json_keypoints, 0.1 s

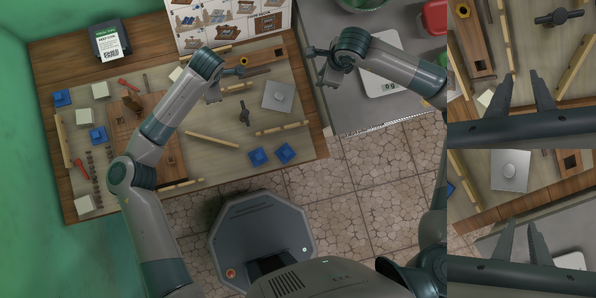R 595 -294 164, 0 0 -100, 84 -54 0, 24. L 663 51 137, 0 0 -100, -100 7 0, 34. Base. Camera 378 100 1199, 9 -3 -100, -30 -95 0
{"right": {"points": [594.9, -293.2, 283.8, 576.0, -281.8, 163.8, 613.4, -305.5, 163.9]}, "left": {"points": [663.1, 50.7, 256.5, 636.1, 52.6, 136.6, 689.6, 49.1, 136.5]}, "base": [0.0, 0.0, 0.000]}

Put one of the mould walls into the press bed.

{"right": {"points": [594.4, -292.0, 284.2, 575.5, -280.9, 164.2, 612.9, -304.6, 164.3]}, "left": {"points": [662.6, 52.0, 256.7, 635.6, 53.6, 136.8, 689.1, 50.2, 136.7]}, "base": [12.9, -36.4, 0.000]}
